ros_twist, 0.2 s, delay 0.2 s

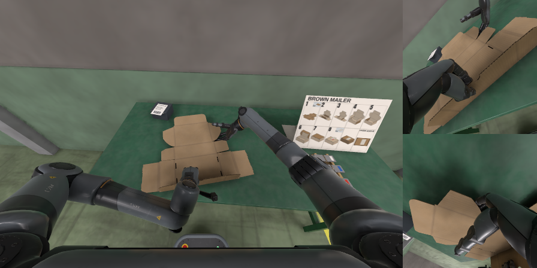R 663 -80 77, 7 99 -14, -1 -14 -99, 96, tips 17 -13 122, 29 106 123, 6 107 125, -18 107 121. L 365 32 61, 5 0 -100, -100 -3 -5, 0, tips 18 -40 124, 24 -54 125, 6 -53 124, -13 -51 120. Base. Head 0 49. Camera 128 0 666, 66 0 -75, 0 -100 0

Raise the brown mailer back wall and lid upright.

right_twist: {linear: {x: 0.013, y: -0.007, z: 0.006}, angular: {x: 0.05, y: -0.01, z: 0.09}}
right_gripper: {position: 0.096}
right_thumb: {thumb_x: 0.000, thumb_y: 0.000, thumb_z: 0.000}
right_index: {index_x: 0.000, index_y: 0.000, index_z: 0.000}
right_middle: {middle_x: 0.000, middle_y: 0.000, middle_z: 0.000}
right_ring: {ring_x: 0.000, ring_y: 0.000, ring_z: 0.000}
left_twist: {linear: {x: 0.000, y: -0.001, z: -0.008}, angular: {x: 0.00, y: 0.00, z: 0.00}}
left_gripper: {position: 0.000}
left_thumb: {thumb_x: 0.000, thumb_y: 0.000, thumb_z: 0.000}
left_index: {index_x: 0.000, index_y: 0.000, index_z: 0.000}
left_middle: {middle_x: 0.000, middle_y: 0.000, middle_z: 0.000}
left_ring: {ring_x: 0.000, ring_y: 0.000, ring_z: 0.000}
cmd_vel: {linear: {x: 0.000, y: 0.000}, angular: {z: 0.00}}
head: {pan: 0.00, tilt: 0.00}
